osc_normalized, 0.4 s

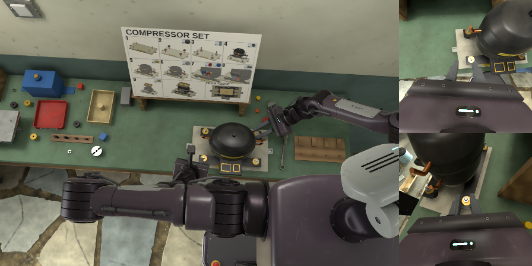R 432 71 58, -26 70 -66, 94 35 1, 21. L 292 305 130, 56 -10 -82, -17 -98 0, 32. Base. Camera -15 275 1339, 32 2 -95, 5 -100 0

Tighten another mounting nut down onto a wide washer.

[0.010, 0.003, -0.004, -0.006, 0.003, 0.430, 0.62, 0.000, 0.000, 0.000, 0.000, 0.000, 0.000, 0.41, 0.000, 0.000, 0.000]
